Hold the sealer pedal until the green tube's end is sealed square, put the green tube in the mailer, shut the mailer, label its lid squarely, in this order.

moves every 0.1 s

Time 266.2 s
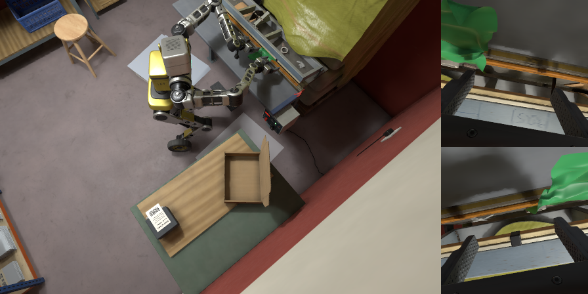C571 R587855519573542554439502579100e518806428 L557856560566553553439497579100e491806594

R517513514 L515510510
R515510512e499508521 L512508510
R512507508500500499500 L509505508
R507503504 L505502504
R502501501 L502500501
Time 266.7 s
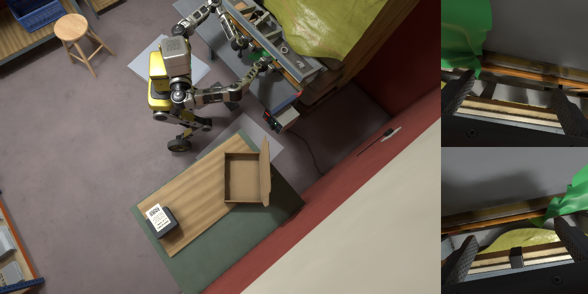C571 R594859525573542554439503579100e518810437 L562860565567553552439497580100e490808594

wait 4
R500499499
hold
hold
R499500500
hold
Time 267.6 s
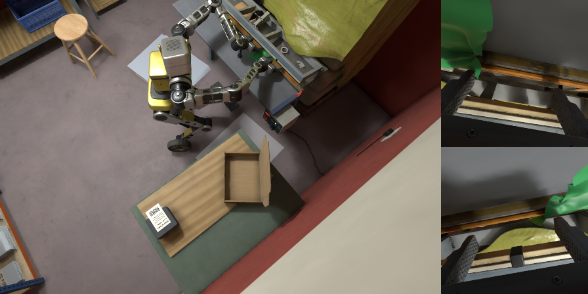C571 R593859524573542554439503579100e518810437 L562860565567553552440497580100e490808594

hold
R500502500
R500505500
R500507500
R500506500
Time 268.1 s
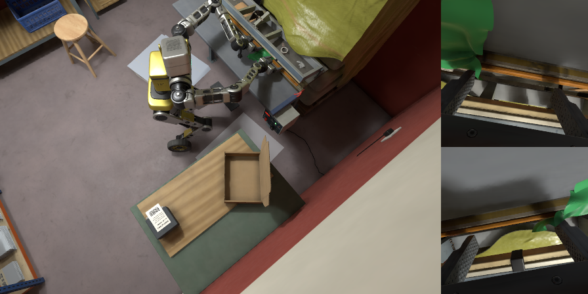C571 R593861524573542554439503579100e518812437 L562860565567553552440497580100e490808594

R500506500
hold
hold
R500506500 L500502500
R500507500 L500505500
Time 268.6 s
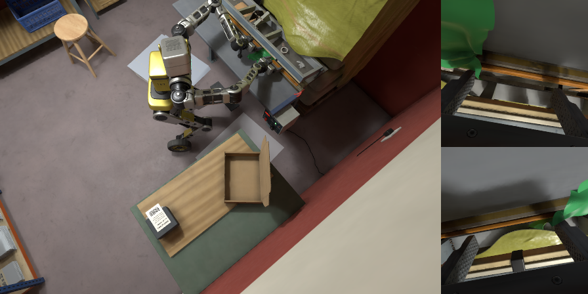C571 R593861524573541555439502579100e518813437 L562860565567553552439497580100e490808594

L500506500
R500506500 L501506500500500501500
L500507501
L500507501
hold
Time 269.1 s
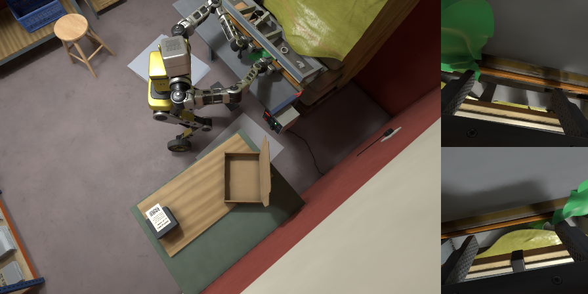C571 R593861524573541555439502580100e518813437 L562861564567552552439499580100e491809594

R500507500 L499506502
L498506504
L497506504
L497506505
L497505505
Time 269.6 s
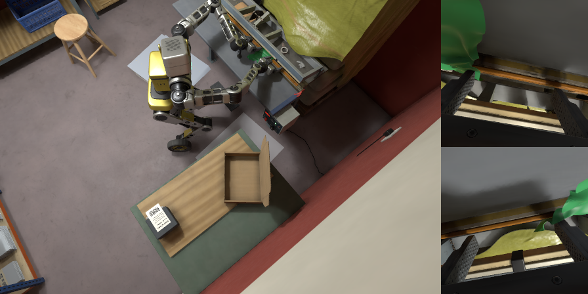C571 R593861524573541555439501580100e518813436 L562861565568552552440499580100e490809595

L496506506
L496506506
hold
L498506504
hold
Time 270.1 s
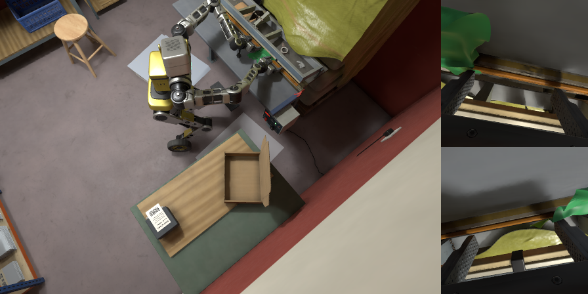C571 R593861524573541555439501580100e518813436 L561861566568552551440499580100e489809596

hold
hold
R501506499
R502506497
R504505496
R504505495
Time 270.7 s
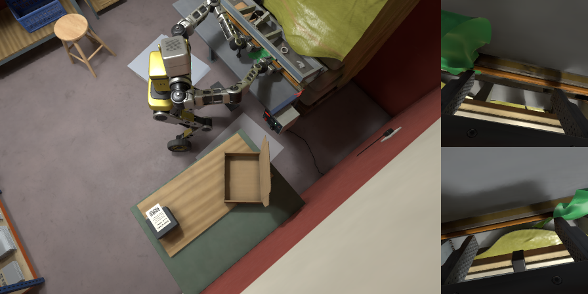C571 R594861524572541555439501579100e518813436 L561861566568552551440499580100e488809596

R505505493
R506505492
R506505493
R505505493
R505505493
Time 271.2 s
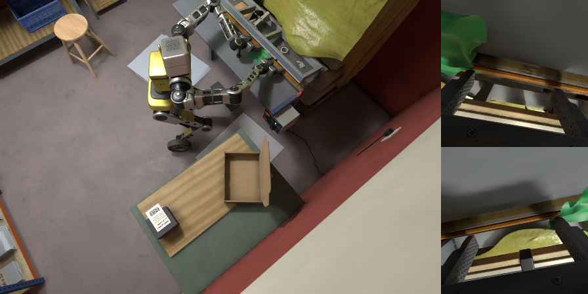C571 R595861522572541556439501579100e518813435 L561861566568552551440499580100e488809596

R506505493
R506505493
R506505492
R506505493
R504505495
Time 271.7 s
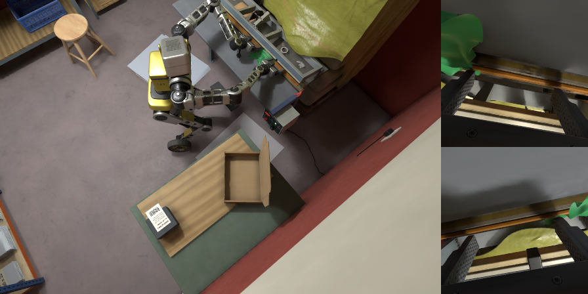C571 R596861520572541556439501579100e519813434 L561861566568552551440499580100e488809596

hold
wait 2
R502504498499501501500 L499505502501499502500
R501503499500501502500 L500503500500499501500
R500501500 L500501500499500501500
R498499500 L500499500
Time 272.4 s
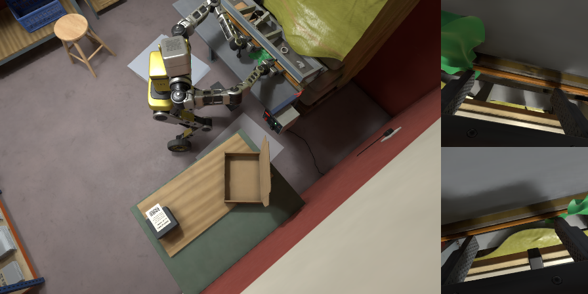C571 R596861520572542555439499579100e519813434 L561861566568553551440500580100e488809596

R495495497 L497495497
R491492493500500500500 L492490493
R485487490 L485487488
R478484490 L480486486
R467480491e498481476 L477485484
